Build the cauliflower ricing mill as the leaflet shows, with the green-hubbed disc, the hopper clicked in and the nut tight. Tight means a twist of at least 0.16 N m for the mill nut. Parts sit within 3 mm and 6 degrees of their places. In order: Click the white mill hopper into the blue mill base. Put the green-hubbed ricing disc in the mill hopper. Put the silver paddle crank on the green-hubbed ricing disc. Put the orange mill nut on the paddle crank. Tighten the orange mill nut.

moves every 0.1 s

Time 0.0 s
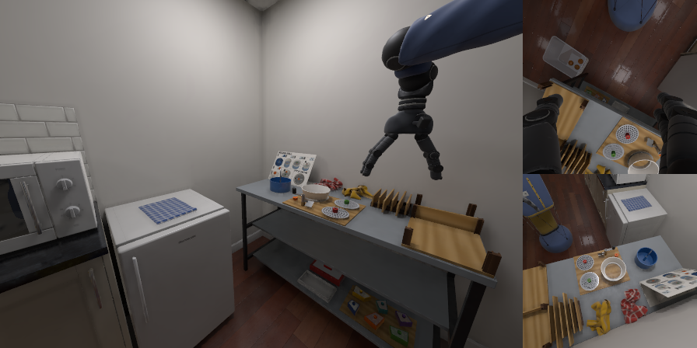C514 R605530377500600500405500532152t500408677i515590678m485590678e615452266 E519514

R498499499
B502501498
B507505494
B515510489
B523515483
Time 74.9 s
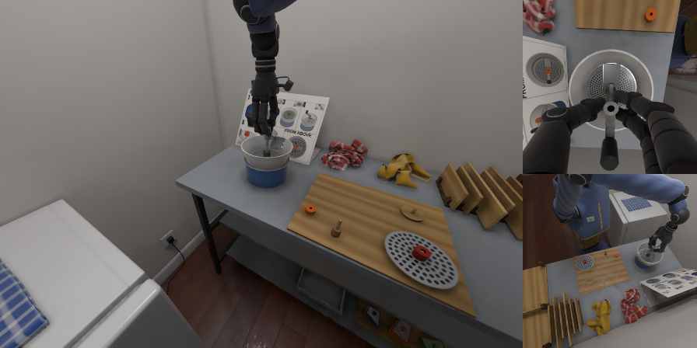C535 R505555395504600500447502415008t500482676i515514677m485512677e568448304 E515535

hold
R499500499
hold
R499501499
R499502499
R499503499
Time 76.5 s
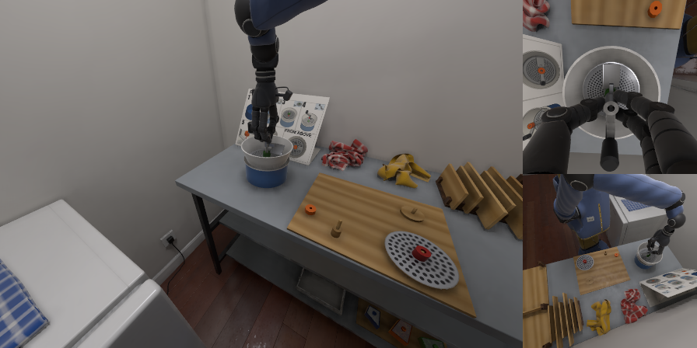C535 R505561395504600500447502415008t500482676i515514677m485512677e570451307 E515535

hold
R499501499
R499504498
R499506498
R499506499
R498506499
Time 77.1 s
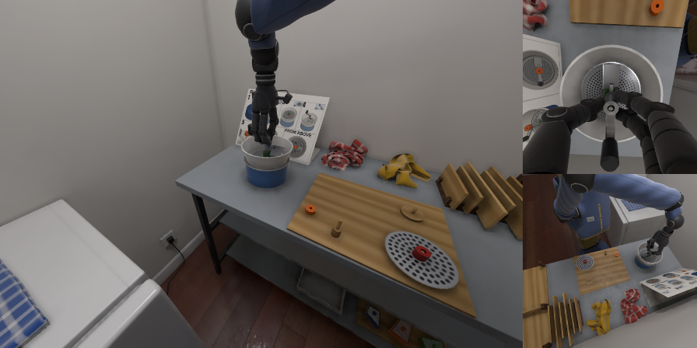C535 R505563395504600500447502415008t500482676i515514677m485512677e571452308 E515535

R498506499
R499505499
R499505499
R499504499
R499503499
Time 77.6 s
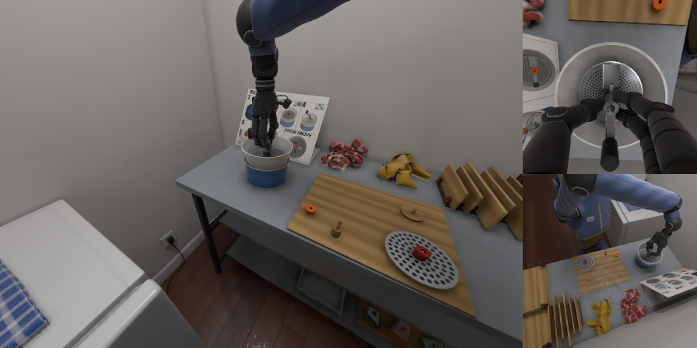C535 R504567395504600500447502415008t500482676i515514677m485512677e572454310 E515535

R499501499
R499501499
hold
hold
R499501499
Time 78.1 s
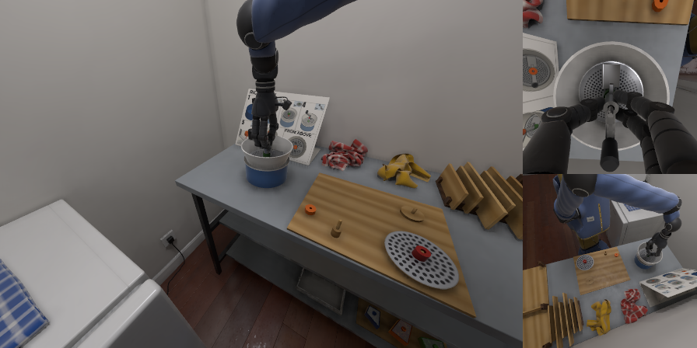C535 R505568395504600500447502415008t500482676i515514677m485512677e572454310 E515535

R499502499
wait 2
Rt500510496i500491497m500494498
R499500499t500499500i500499500m500499500e496500500
Rt500498500i500501500m500501500
R499499499t500498500i500503500m500503500
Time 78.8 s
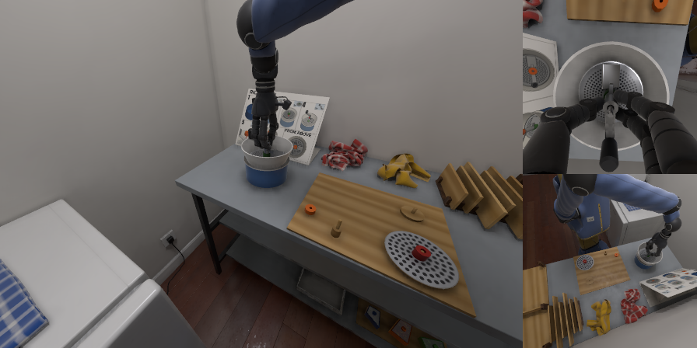C535 R504568395504600500447502415011t500480676i515515677m485512677e572454310 E515535

R499499500t500497500i500504500m500504500
R499497500t500493500i500509500m500512500
R499494499t500484500i500518500m500523500
R499489499t500479500i500523500m500528500
R498484500t500484500i500518501m500520501
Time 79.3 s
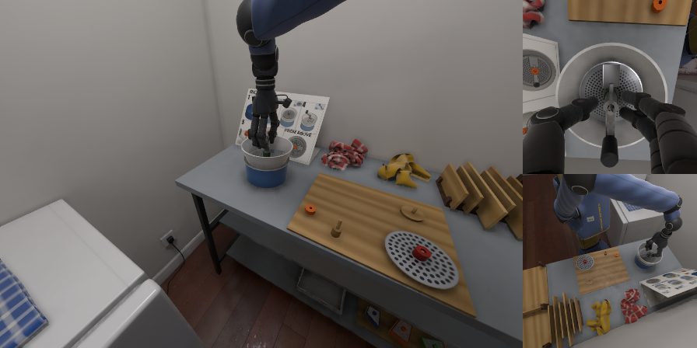C535 R505566395504600500447502415044t500465677i515532678m485533677e571453309 E515535

R498480500m500510501
R499477499
R499476499
R499479498
R498485499
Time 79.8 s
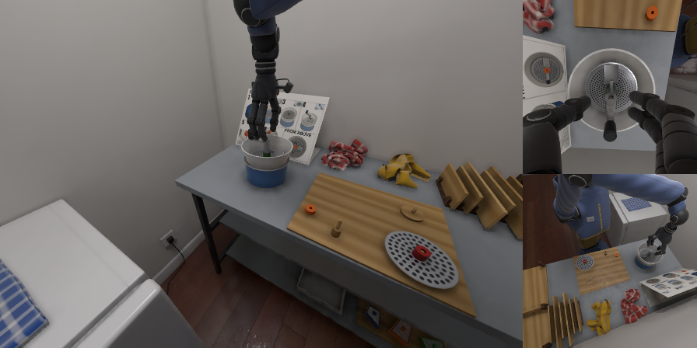C535 R505555395504600500447502415063t500457676i515542678m485543678e569449304 E515535

R498491499
hold
hold
hold
hold
R503499494500496500500t500498500i500503500m500502500
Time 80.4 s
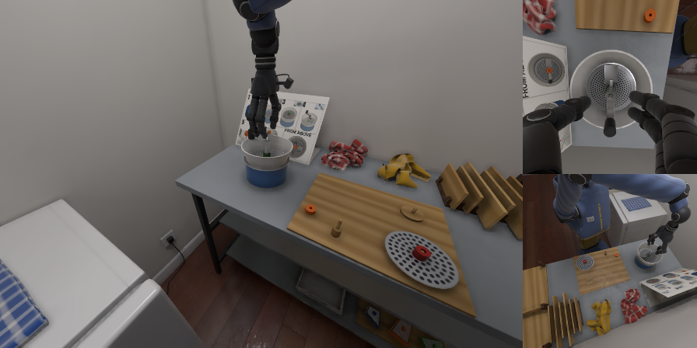C535 R505553395504600500447502415063t500457676i515542678m485543678e568448304 E515535

R507499487500492501500
R512498482500490501500t500498500i500502500
R515499479500489502500e523493487
R514500478500488502500
R513499477500487502500
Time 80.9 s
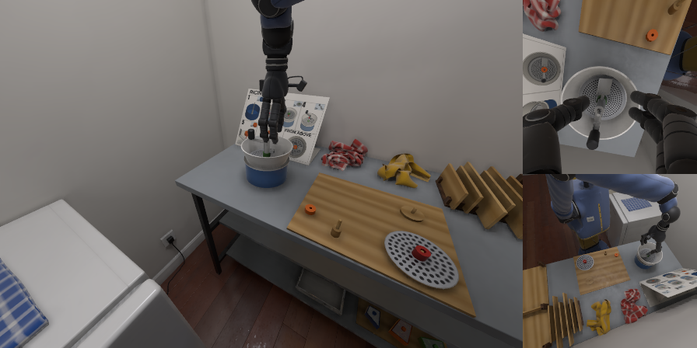C535 R511553385501600501465501406067t500455676i515544678m485544678e579444297 E515535

R513498477499486501500
R515497477499485501500
R515497476499484501500
R515498476499483501500
R515500476499482500500
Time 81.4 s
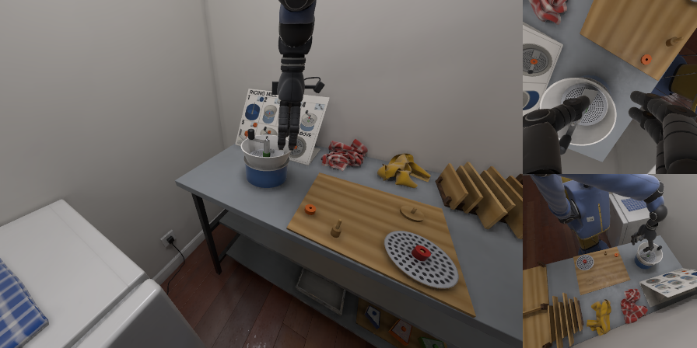C535 R519553373499600500494500400067t500455676i515544678m485544678e590440287 E515535

R514502476500481500500e514493481
R513506476500481500500
R512508476500481500500
R512511477499481500500e524506496
R512512479499480500500e526510500
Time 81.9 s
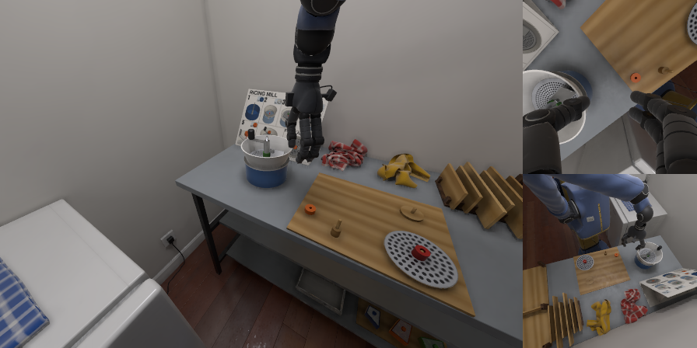C535 R527557361499600500529500404067t500455676i515544678m485544678e600439279 E515535

R511515480500481500500
R509515480500481499500
R509515480500482499500
R509517481500482500500
R509519483499483500500
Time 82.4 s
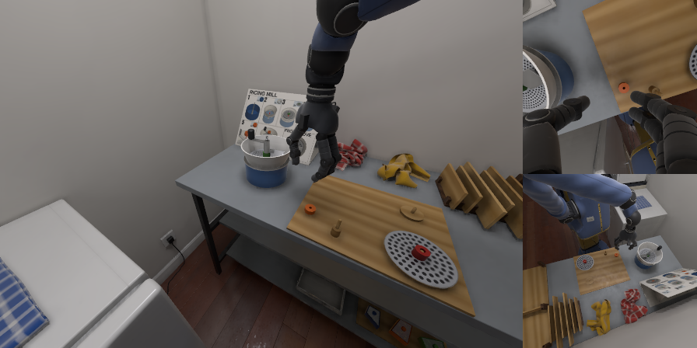C535 R532565352500600500557500418067t500455676i515544678m485544678e609441276 E515535

R509520485499484500500e517510505
R507519487500484500500e521516510
R507518488500485500500
R506516490500487500500
R504514491500488500500
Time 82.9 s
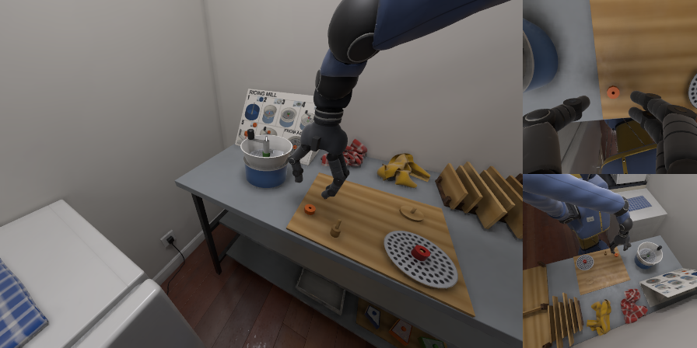C535 R536576346500600499577500437067t500455676i515544678m485544678e616446278 E515535

R503513492500489499500
R502511494500491499500
R501507496500495500500
hold
hold
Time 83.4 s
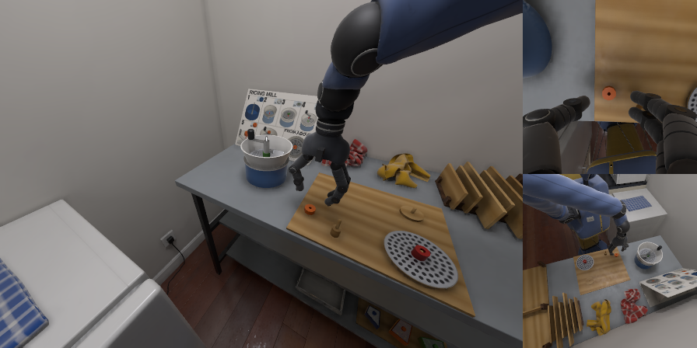C535 R538581343500600499585500447067t500455676i515544678m485544678e617447279 E515535

hold
hold
R497505499t500505500i500495500m500495500
R496512498
R496518498500500499500m500495500
R497520499t500505499i500496499m500496499
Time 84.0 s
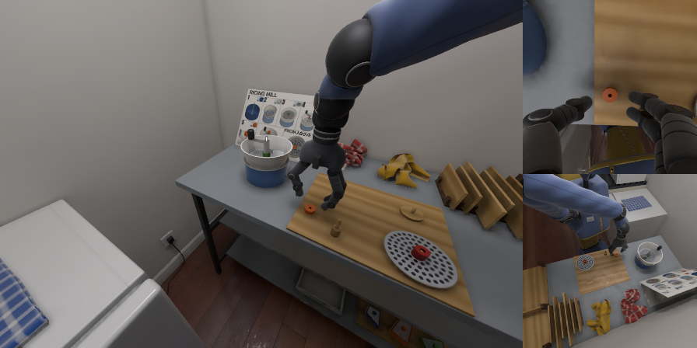C535 R537587343501600499585499447058t500459676i515539678m485540678e617449283 E515535

R497521499t500501500i500499500m500499500e499508513
R498520498501500500500
R498517498
R498514499
R498509500
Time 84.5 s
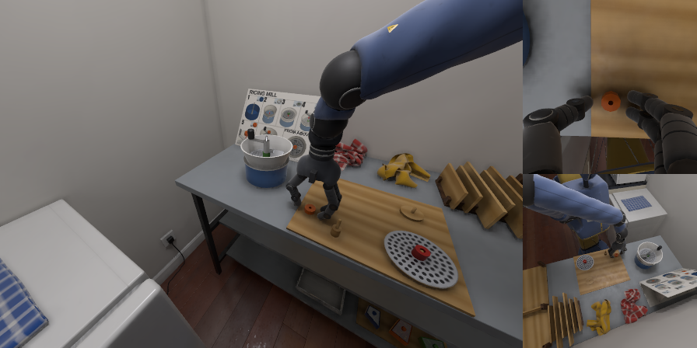C535 R536596343501600500585499447056t500460676i515539678m485539678e616453289 E515535

hold
hold
hold
R500499500
R501500500
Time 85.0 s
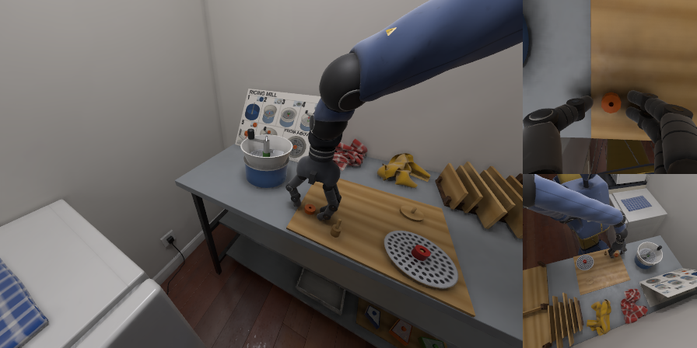C535 R537597343501600500585499447056t500460676i515539678m485539678e616453290 E515535

hold
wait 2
Rt500505500i500495500m500495500
R499499500
Ri500495500m500495500
Rt500505500i500494500m500495500
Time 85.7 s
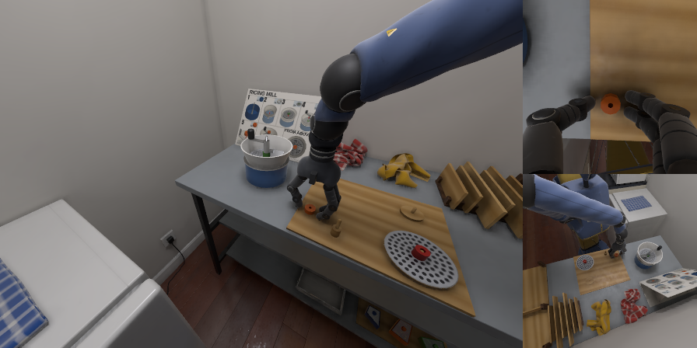C535 R537597343501600500585499447049t500464676i515535678m485535678e616454290 E515535

Rt500505500i500494500m500495500
Rt500505500i500495500m500495500
Rt500505500i500494500m500495500
Rt500505500i500495500m500495500
Rt500505500i500495500m500495500
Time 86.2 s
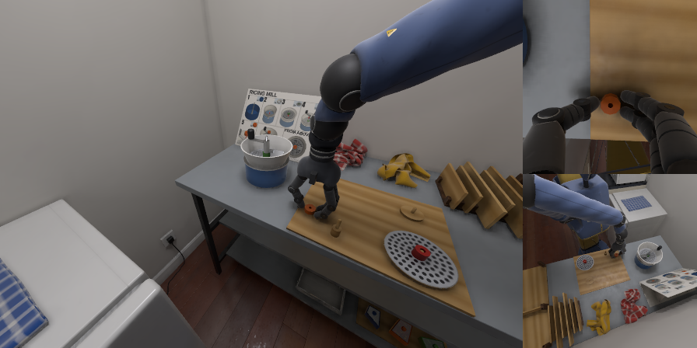C535 R537597343501600500585499447033t500472676i515526678m485528678e616454290 E515535

Rt500505500i500494500m500495500
Rt500505500i500495500m500495500
Rt500499500i500494500m500499500
Rt500507498i500494498m500494498
Rt500515494i500489495m500489496
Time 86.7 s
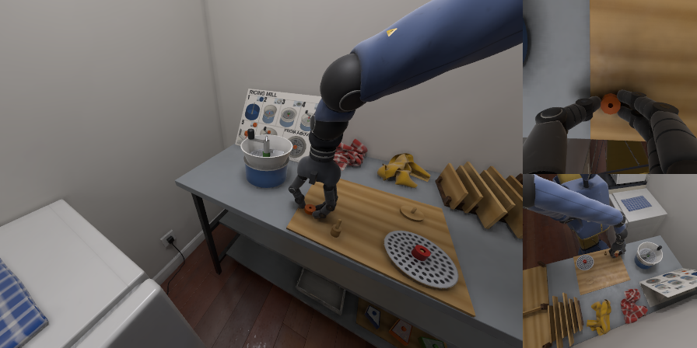C535 R537597343501600500585499447025t500475677i515521678m485523678e616454290 E515535

Rt500520492i500488494m500487495
Rt500515495i500491497m500490497
Rt500515495i500490497m500488496
R499497499t500515495i500489497m500487496
R499496499i500488496
